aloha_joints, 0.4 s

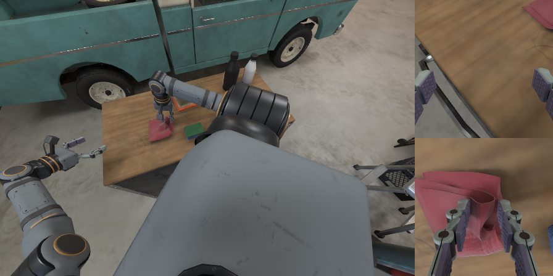R joints 1 42 106 46 -96 78, 449 -358 46, 11 8 -99, -91 -39 -13, 33. L joints 50 -12 33 50 -74 -87, 642 -96 86, 6 -84 -55, -100 -8 1, 106. Torso joints 921. Camera 82 -61 636, 19 -43 -88, -91 -42 0
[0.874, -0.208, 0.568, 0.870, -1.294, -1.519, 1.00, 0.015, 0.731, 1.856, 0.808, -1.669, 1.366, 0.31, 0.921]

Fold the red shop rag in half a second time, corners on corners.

[0.873, -0.208, 0.568, 0.870, -1.294, -1.520, 1.00, 0.014, 0.727, 1.852, 0.805, -1.667, 1.364, 0.00, 0.921]
